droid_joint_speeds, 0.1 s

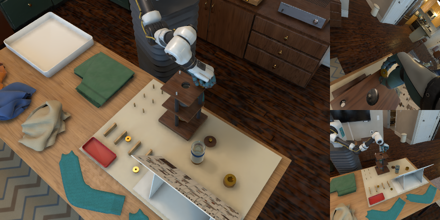R joints 53 6 78 35 -104 -39, 614 -191 288, 0 0 -100, 62 78 0, 23, tips 15 27 124, 24 64 126, 6 65 126, -10 40 66, -22 39 59. Torso joints 417. Base. Camera 1193 -683 1199, -50 27 -83, 51 86 -3

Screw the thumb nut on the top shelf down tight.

[-0.33, -0.43, 0.47, -1.50, 0.33, 1.50, 0.95, 0.009, 0.083, -0.043, -0.012, -0.046, -0.021, 0.000, -0.043, -0.022, 0.000, 0.000, 0.000, 0.000, 0.000, 0.000, 0.000, 0.000, 0.000, 0.00]
